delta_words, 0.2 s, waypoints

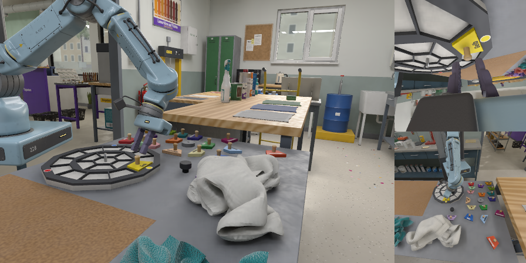R -157 201 652, -32 86 -39, 78 1 -62, 25. Base. Camera 268, 1 23 97, 100 -3 0

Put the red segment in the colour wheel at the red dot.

R left 9 up 15 away 30 tipaway 2 cw 6 tipright 2 B500500500
